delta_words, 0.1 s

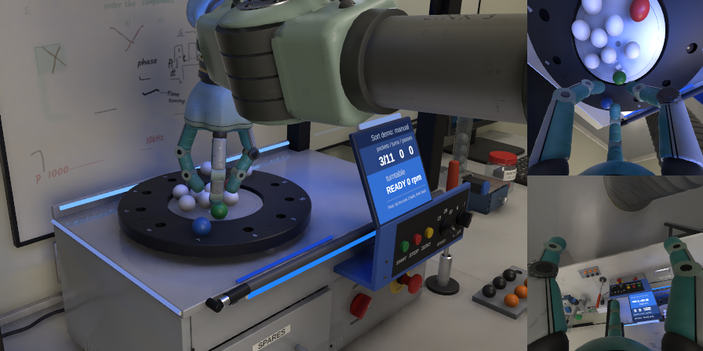R 470 106 525, 0 100 0, -100 0 3, 142, tips 0 -82 147, 71 41 147, -71 41 147. L -63 298 733, -7 100 2, 81 5 59, 36, tips 0 26 146, 23 -13 146, -23 -13 146. Camera 376, 0 36 93, 100 -1 0

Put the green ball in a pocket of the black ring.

R right 0 tipaway 0 L right 6 away 16 ccw 3 tipleft 1 open 1t500500500i500499500m500501500
